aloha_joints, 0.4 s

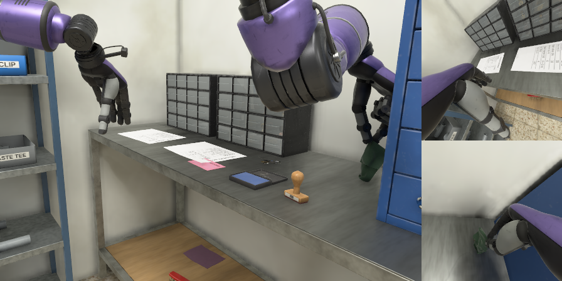R joints 15 25 20 86 -11 -91 57, 647 -877 1014, -1 6 -100, 13 -99 -6, 0, tips 27 72 215, 29 96 217, 12 78 110, -18 75 98, -39 73 89. L joints 63 13 -92 87 25 -75 85, 764 -25 1008, 0 0 -100, -100 0 0, 168, tips 26 19 216, 37 -182 218, 7 -183 219, -22 -184 213, -49 -181 180. Torso joints 794. Camera -349 -502 1207, 97 11 -22, 11 -99 1
[1.091, 0.234, -1.602, 1.527, 0.442, -1.305, 1.482, 1.00, 0.026, 0.019, 0.216, 0.037, -0.182, 0.218, 0.007, -0.183, 0.219, -0.022, -0.184, 0.213, -0.049, -0.181, 0.180, 0.268, 0.440, 0.347, 1.504, -0.188, -1.586, 0.990, 0.00, 0.027, 0.072, 0.215, 0.029, 0.096, 0.217, 0.012, 0.078, 0.110, -0.018, 0.075, 0.098, -0.039, 0.073, 0.089, 0.794]

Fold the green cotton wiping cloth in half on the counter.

[1.092, 0.235, -1.602, 1.528, 0.442, -1.306, 1.482, 1.00, 0.026, 0.019, 0.216, 0.037, -0.182, 0.218, 0.007, -0.183, 0.219, -0.022, -0.184, 0.213, -0.049, -0.181, 0.180, 0.199, 0.402, 0.271, 1.589, -0.314, -1.557, 1.089, 0.00, 0.028, 0.086, 0.210, 0.031, 0.082, 0.212, 0.012, 0.079, 0.110, -0.018, 0.076, 0.097, -0.038, 0.073, 0.089, 0.793]
